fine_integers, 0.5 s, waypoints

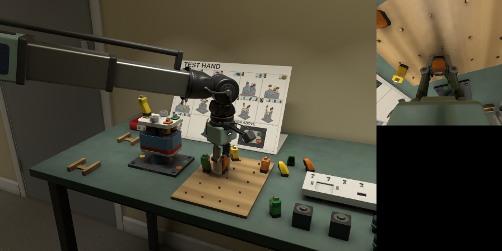R 573 -542 31, 0 0 -100, -96 29 0, 21. Base. Camera -176 -850 456, 82 45 -35, 47 -88 -2
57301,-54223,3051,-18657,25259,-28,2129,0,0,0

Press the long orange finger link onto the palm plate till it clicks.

57147,-53733,6795,-18712,25218,-24,2,0,8,3
